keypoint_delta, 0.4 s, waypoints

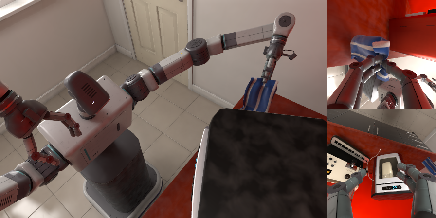R -300 506 300, 47 87 -18, 36 0 93, 69, tips 0 -44 146, 12 43 146, -12 43 147. L 359 736 708, -34 64 -69, -29 -77 -57, 0, tips 0 8 146, 12 -5 146, -12 -5 146. Camera 1868, -7 78 62, 100 9 0

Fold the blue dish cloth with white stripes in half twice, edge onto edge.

R500500500499500495502500503t500500500i500500500m500500500 L487500504510500495509500496t500474485i500519490m500520490
